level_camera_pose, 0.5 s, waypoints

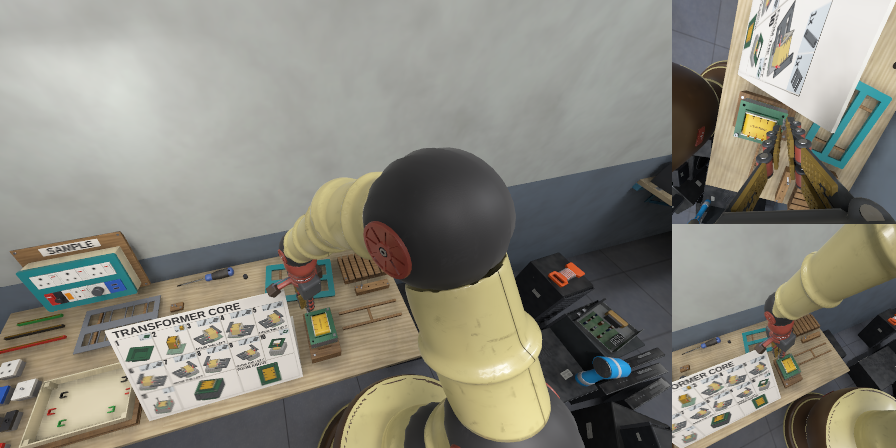R -78 763 359, 1 100 0, -58 0 82, 8. Base. Camera 1684, 0 75 66, 100 0 0
R480691340501600500442500582008 B500500500

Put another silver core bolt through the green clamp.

R480692340500600500442500582005
